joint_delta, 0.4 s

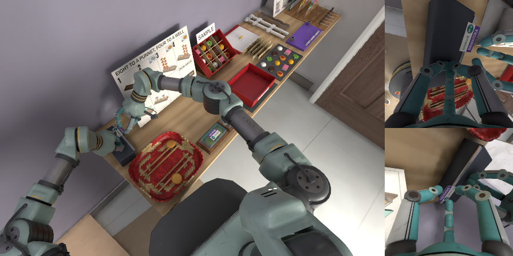R joints 84 14 -95 48 -79 76 89, 643 -15 87, -2 58 -82, -5 82 58, 29, tips 0 -23 147, 19 11 147, -19 11 147. L joints 75 28 -80 84 -118 76 -9, 596 49 74, 17 -42 -89, 72 -56 41, 0, tips 0 7 146, 4 -1 146, -6 -1 146. Torso joints 299. Base. Camera 109 100 873, 38 -37 -85, -63 -77 5

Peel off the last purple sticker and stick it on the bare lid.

R487480500476500493494501t500501500i499500500m501500500 L495496497493497495499540t500473482i468518471m534517470 B500500500
